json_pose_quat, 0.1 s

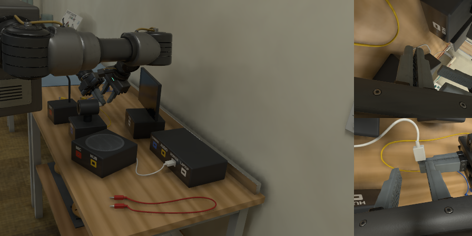R 515 129 140, -10 52 -85, -17 83 53, 36. L 530 189 88, 12 -78 -62, 30 -57 77, 3. Base. Camera -213 -1045 635, 64 66 -38, 75 -66 12
{"right": {"position": [0.515, 0.129, 0.140], "rotation": [0.027, 0.094, -0.957, -0.272], "gripper": 0.036}, "left": {"position": [0.530, 0.189, 0.088], "rotation": [0.437, 0.885, 0.163, -0.013], "gripper": 0.003}, "base": [0.000, 0.000, 0.000]}

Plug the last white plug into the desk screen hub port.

{"right": {"position": [0.515, 0.128, 0.140]}, "left": {"position": [0.536, 0.177, 0.093], "rotation": [0.477, 0.873, 0.097, 0.033], "gripper": 0.000}}
